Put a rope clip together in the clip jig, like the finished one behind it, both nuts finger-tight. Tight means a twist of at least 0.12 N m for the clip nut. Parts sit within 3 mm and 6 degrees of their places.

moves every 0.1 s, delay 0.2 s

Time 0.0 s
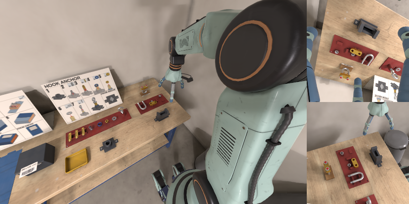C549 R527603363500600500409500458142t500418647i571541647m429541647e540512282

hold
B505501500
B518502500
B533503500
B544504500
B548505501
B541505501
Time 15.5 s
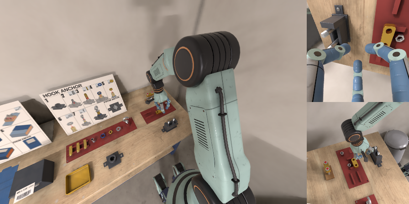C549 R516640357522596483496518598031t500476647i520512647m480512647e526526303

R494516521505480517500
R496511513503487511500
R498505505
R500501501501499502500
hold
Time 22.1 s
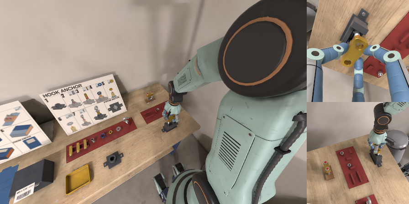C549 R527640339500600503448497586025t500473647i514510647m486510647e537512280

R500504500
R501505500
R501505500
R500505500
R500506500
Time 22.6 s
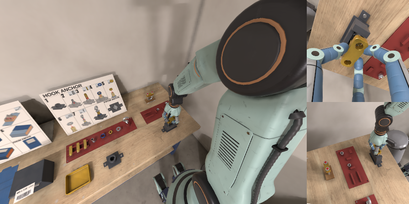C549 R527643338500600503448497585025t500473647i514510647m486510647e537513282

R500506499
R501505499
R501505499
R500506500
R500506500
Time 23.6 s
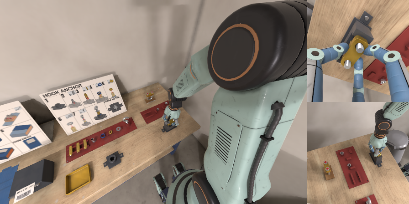C549 R527648338500600503448497585024t500473647i514510647m486510647e536515286

Rt500504499i497493498m502492498
Rt500506498i497492498m502491498
Rt500510496m503492497
hold
Rt500503499i500501500m501501500
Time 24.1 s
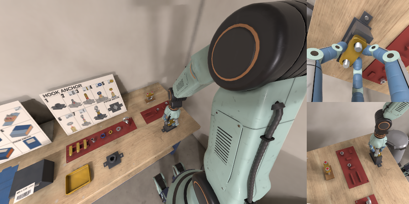C549 R527648338500600503448497585025t500470648i513508647m486507647e536515286

Rt500501500i500500499
Rt500499500i501500500m499500500
Rt500497500i502500500m497500500
Rt500495500i504501500m495501500
Rt500489499i517509499m483508499
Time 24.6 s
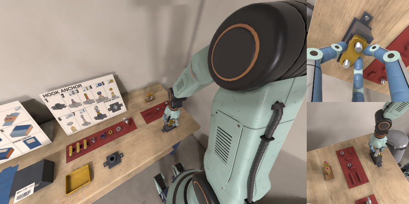C549 R527648338500600503448497585027t500469647i514509647m486509647e536515286

Rt500494500i519510499m483509499
Rt500500499i514507499m489507499
Rt500505500i506503500m497503500
R500491501499499501500i500500501
R499478503498497501500i498499501
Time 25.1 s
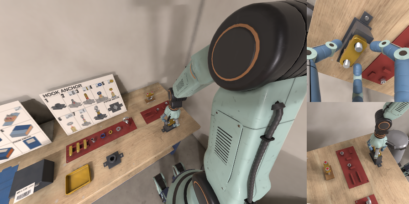C549 R527648338500600503448497585056t500461647i530517646m470517646e536515286

R499478518498484500500t500501500
R499488538498466499500
R499499552499456499500
R498506556500454500500
R499508555500453500500
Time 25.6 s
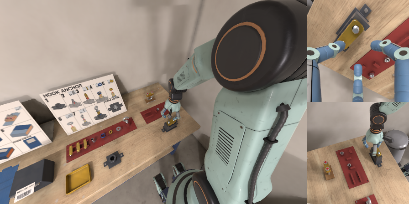C549 R526640349499600500422500562053t500466647i530517647m470517646e536517291

R500510555501454500500
R500515552501456500500
R500520549501458500500
R501520540501465500500
R501517529501475500500
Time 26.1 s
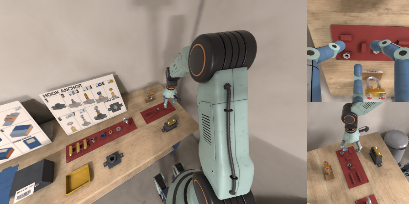C549 R526645376500600499401499489052t500466647i530517647m470517646e535529308

R500511517501485500500
R500505506501494501500
hold
hold
R500508500501500499500t500503500i497499500m502499500
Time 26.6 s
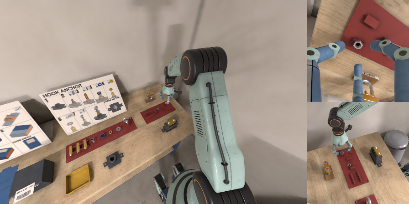C549 R526652389500600498413499450052t500466647i530517647m470517646e535540319

R499516500502501499500t500511500i495497500m509494500
R499518499t500506500i495497500
R501514499t500506500i495497500m504497500
R501511499t500503500i495497500m503498500
R500509500t500507498i492496497m507496497
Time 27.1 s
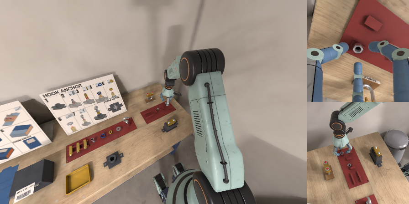C548 R527659389500600500413500451040t500473647i526515647m476514647e535543321

R499506500t500502500i497499500m502499500
Ri499500500
hold
Rt500499500
Rt500505500i496497500m504498500
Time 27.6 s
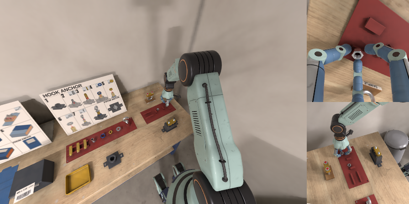C549 R526662389500600500413500451030t500477647i520512646m480511646e534543322

hold
Rt500505500i496497500m504498500
Rt500505500i496498500m504498500
Rt500501500i499500500m501499500
Rt500505498i494497497m506496497
Rt500509496i489494494m511494494
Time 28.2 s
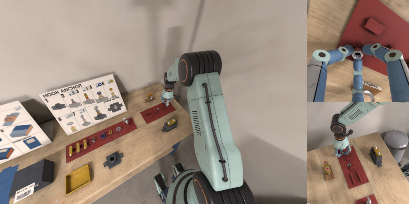C549 R526661389500600501413500451018t500484647i515509647m485509647e534543322

Rt500506498i493496497m507496497
R500499500t500506497i492496496m508496496
R500492499500499500500t500507497i491495496m509494496
R501485496500497500500t500508496i490494495m510494495
R502479488500492500500
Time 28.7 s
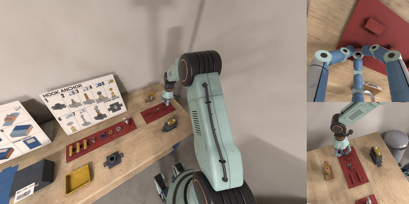C549 R526661389500600501413500451015t500485646i513508646m486508646e534543322

R502474479500486500500m511494494
R503471470499480500500
R505469464499476500500t500509496i489493494
R505471459500475500500t500510495i487493493m513492493
R505476456500475499500t500511494i486492492m514491492
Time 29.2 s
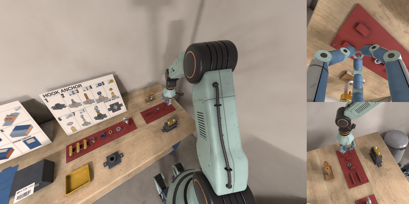C549 R527649380500600501425500434014t500486646i513508646m487508646e535532312

R504483452499476499500
R504490451498478500500i486492492
R505494451499478500500
R505496454499480500500
R504497463499484500500
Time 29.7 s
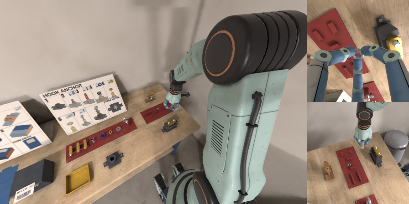C549 R530638353500600501465501406014t500486646i513508646m487508646e538515287

R504498474499489500500
R502499486
hold
R500500500
hold
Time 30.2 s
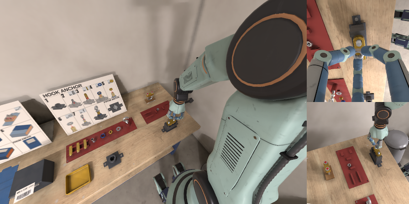C549 R532637338500600501486501401014t500486646i513508646m487508646e539511278

hold
R501502501500499500500
R502504501
R502505500
R502506500
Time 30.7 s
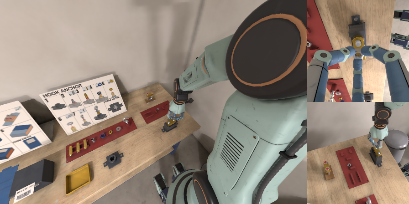C549 R532637338500600500487500401014t500486646i513508646m487508646e539511278

R502506500500500499500
R502506500
R502505500
R502505500
R501506500
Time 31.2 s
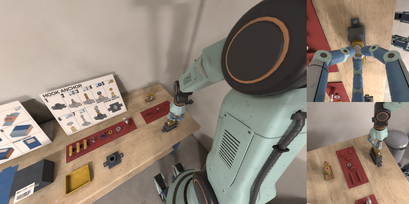C549 R533640338500600500487500401014t500486646i513508646m487508646e539512281

R500506500
R500505500m515492491
R500500500
hold
hold
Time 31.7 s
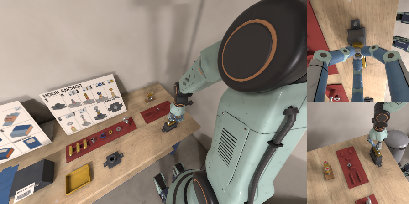C549 R534642339500600500487500401013t500486646i513507645m487507645e538513283

hold
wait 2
R499500499499506500500
R499499499499514501500
R499500499500524501500
R500500500500534500500
